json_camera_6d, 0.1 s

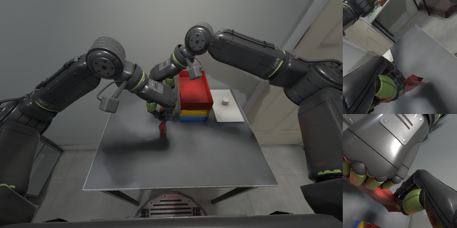R -33 -74 485, 0 54 84, -100 1 -1, 0, tips 16 35 123, 21 48 125, 4 45 124, -12 47 122, -28 49 110. L -26 11 415, 0 58 81, -100 1 -1, 0, tips 16 -39 122, 20 -53 124, 4 -46 125, -13 -47 122, -28 -49 109. Base. Camera 488, 0 -64 -77
{"right": {"position": [-0.033, -0.074, 0.485], "rotation": [0.018, 0.842, -0.539, -1.000, 0.012, -0.014], "gripper": 0.000, "thumb": [0.016, 0.035, 0.123], "index": [0.021, 0.048, 0.125], "middle": [0.004, 0.045, 0.124], "ring": [-0.012, 0.047, 0.122], "little": [-0.028, 0.049, 0.110]}, "left": {"position": [-0.026, 0.011, 0.415], "rotation": [0.013, 0.814, -0.581, -1.000, 0.009, -0.009], "gripper": 0.000, "thumb": [0.016, -0.039, 0.122], "index": [0.020, -0.053, 0.124], "middle": [0.004, -0.046, 0.125], "ring": [-0.013, -0.047, 0.122], "little": [-0.028, -0.049, 0.109]}, "base": [0.000, 0.000, 0.000]}

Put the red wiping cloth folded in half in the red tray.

{"right": {"position": [-0.035, -0.091, 0.496], "rotation": [0.017, 0.849, -0.528, -1.000, 0.012, -0.012], "gripper": 0.000, "thumb": [0.017, 0.048, 0.119], "index": [0.020, 0.038, 0.121], "middle": [0.004, 0.042, 0.123], "ring": [-0.012, 0.047, 0.122], "little": [-0.028, 0.049, 0.110]}, "left": {"position": [-0.025, -0.006, 0.426], "rotation": [0.013, 0.814, -0.580, -1.000, 0.009, -0.009], "gripper": 0.000, "thumb": [0.017, -0.048, 0.119], "index": [0.020, -0.049, 0.122], "middle": [0.004, -0.042, 0.123], "ring": [-0.013, -0.047, 0.122], "little": [-0.028, -0.049, 0.109]}, "base": [0.000, 0.000, 0.000]}
